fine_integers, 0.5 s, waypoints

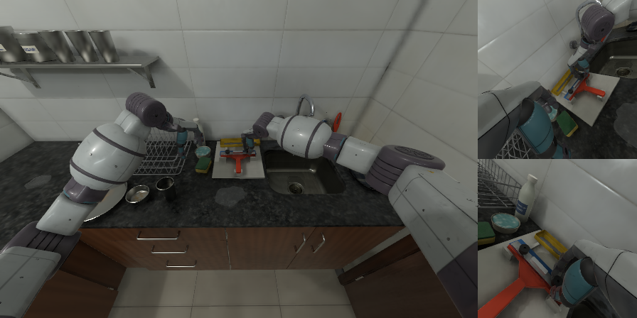R 887 -58 76, 0 0 -100, 95 30 0, 18, tips 21 40 153, 34 79 154, 8 78 154. L 727 206 215, 0 0 -100, -91 41 0, 86, tips 21 -5 153, 30 -111 155, 6 -112 154. Base. Head 0 42. Camera 180 0 644, 74 0 -67, 0 -100 0
88651,-5760,7571,18562,25326,15,1773,2071,4034,15252,3386,7870,15439,839,7822,15351,72659,20629,21456,-17085,26344,62,8599,2092,-490,15311,3006,-11104,15479,581,-11155,15449,0,0,0,-15,7346

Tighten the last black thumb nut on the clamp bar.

88602,-5561,7503,26848,16325,2,238,2333,5243,14954,3281,7235,15273,831,7376,15185,72646,20648,21433,-17086,26346,60,8643,2095,-454,15309,3002,-11126,15477,586,-11176,15451,-1,-4,-1,-25,7346
